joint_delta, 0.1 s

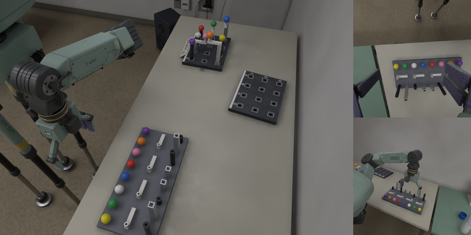R joints -33 112 57 115 54 107 86, 519 -184 268, 0 0 -100, 0 100 0, 120. Torso joints 612. Base. Camera 918 -453 876, -23 59 -78, 94 35 -1

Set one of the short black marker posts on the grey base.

B508511502
